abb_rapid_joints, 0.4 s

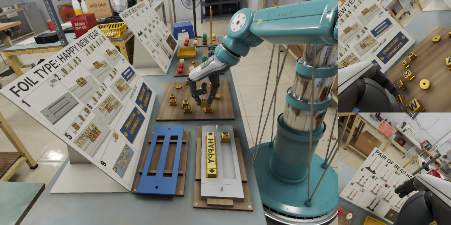R joints 42 8 -35 118 8 -114 38, 464 -89 320, 0 0 -100, 100 0 0, 96, tips 15 -12 123, 21 106 124, 4 106 125. L joints -17 46 -23 119 -4 -59 65, 317 312 50, 0 0 -100, -97 -26 0, 6, tips 15 -31 125, 16 -60 126, 7 -45 65. Torso joints 425. Base. Camera 170 821 379, 38 -73 -56, -92 -38 -13
T_ROB_R: MoveAbsJ [41.6,7.9,-34.8,117.8,8.1,-114.4,38.3], vmax, fine, tool0;
T_ROB_R: g_MoveTo 96.0;
T_ROB_R: Set_thumb [15.0,-11.9,123.1];
T_ROB_R: Set_index [21.2,105.6,124.3];
T_ROB_R: Set_middle [4.0,106.2,125.3];
T_ROB_L: MoveAbsJ [-17.0,45.9,-23.4,118.8,-4.4,-58.5,64.7], vmax, fine, tool0;
T_ROB_L: g_MoveTo 6.1;
T_ROB_L: Set_thumb [14.8,-31.0,124.6];
T_ROB_L: Set_index [15.6,-59.5,125.9];
T_ROB_L: Set_middle [6.6,-44.7,64.7];
Set_torso [425.1];
Set_base [0.0,0.0,0.0];

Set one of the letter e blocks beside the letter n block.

T_ROB_L: MoveAbsJ [-21.9,49.1,-20.5,119.7,-4.2,-55.3,66.7], vmax, fine, tool0;
T_ROB_L: g_MoveTo 0.0;
T_ROB_L: Set_thumb [15.2,-38.8,122.7];
T_ROB_L: Set_index [16.6,-52.4,123.8];
T_ROB_L: Set_middle [6.6,-44.6,64.5];
Set_base [-0.2,-0.1,0.0];
